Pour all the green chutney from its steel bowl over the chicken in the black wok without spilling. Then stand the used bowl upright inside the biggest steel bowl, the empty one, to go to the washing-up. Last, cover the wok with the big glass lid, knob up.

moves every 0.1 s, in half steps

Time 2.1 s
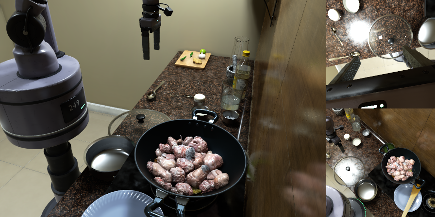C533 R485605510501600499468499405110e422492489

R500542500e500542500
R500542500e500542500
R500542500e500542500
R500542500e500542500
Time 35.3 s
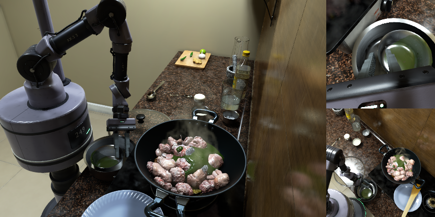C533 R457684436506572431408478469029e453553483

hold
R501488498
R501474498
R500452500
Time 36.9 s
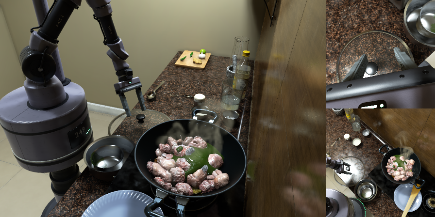C533 R469666490530587461426496433070e425530501

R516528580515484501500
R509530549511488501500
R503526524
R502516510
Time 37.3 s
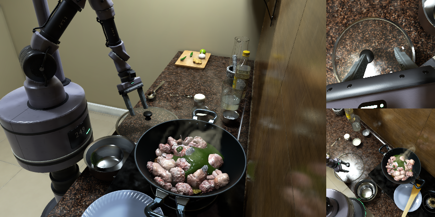C533 R470671499532589467430499428070e427533506

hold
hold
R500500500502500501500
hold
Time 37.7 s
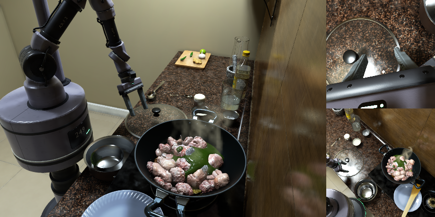C533 R471672499532589468431499428070e427534506

hold
R510498507
R523498516
R537498528
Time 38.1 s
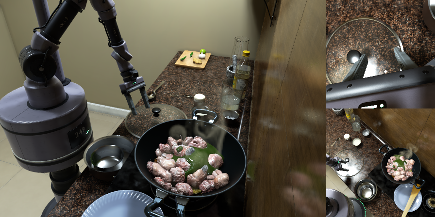C533 R474671502532589468431499428070e428534507

R550496539
R559494543
R562498541
R553518532
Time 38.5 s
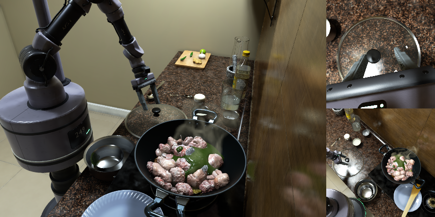C533 R486671511531589468430499428070e431539510

R540538523501498498500
R524544510
R511540501
R504532497
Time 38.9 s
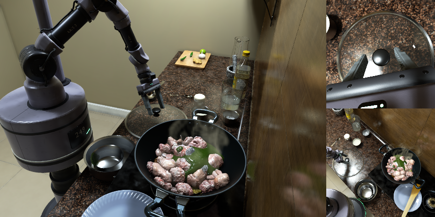C533 R491680512532589468431499428070e437547513

R501524498
hold
R500504500
hold
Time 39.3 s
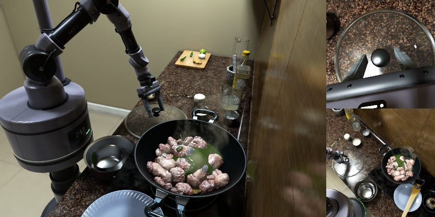C533 R491683512532589468431499428070e439549514

R500500500500500500460
R500500500500500500460
R500500500500500500460
hold
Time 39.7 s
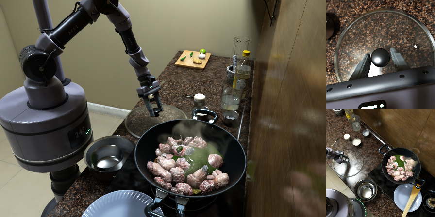C533 R491683512532589468431499428043e439549514

R500500500500500500460
R500500500500500500490
R500500500500500500490
R500500500500500500490
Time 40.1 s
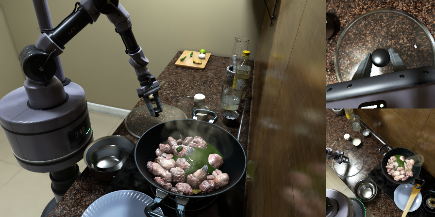C533 R491683512532589468431499428043e439549514

hold
hold
hold
hold
